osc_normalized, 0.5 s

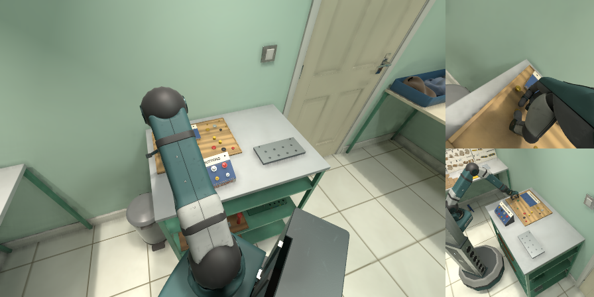R 558 -330 6, 0 0 -100, 82 -58 0, 4, tips 17 33 106, 18 61 108, 6 44 75. Base. Head -60 46. Camera -20 103 748, 35 -60 -72, -87 -50 0

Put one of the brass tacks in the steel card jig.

[-0.004, -0.002, -0.016, 0.000, 0.000, 0.000, 1.00, -0.001, 0.036, -0.002, 0.003, -0.034, 0.002, 0.000, 0.000, 0.000, 0.000, 0.000, 0.000, 0.000, 0.000]
